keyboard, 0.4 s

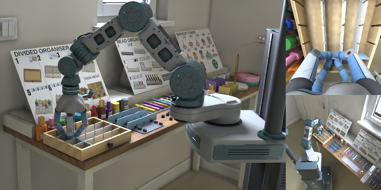R -236 542 1268, 0 100 0, 11 0 -99, 14, tips 0 -16 157, 16 0 157, 0 17 157, -17 0 157. Base. Camera 589, 1 29 96, 100 -5 0

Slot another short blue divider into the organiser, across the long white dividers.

> r7 z2 thumb 0 -1 0 index 1 0 0 ring -1 0 0
